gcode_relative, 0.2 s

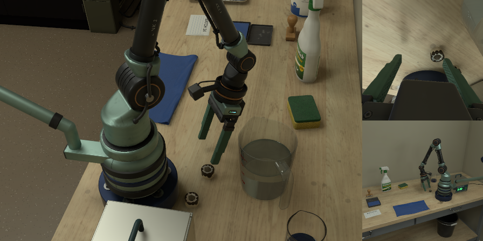R 113 -139 55, -22 27 -94, -87 -50 6, 77. Camera -598 -287 825, 70 21 -69, 22 -97 -7

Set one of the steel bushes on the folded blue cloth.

G91 G1 X-9.7 Y-0.9 Z-11.4 A0.1 B-0.1 C-3.1 S77.4
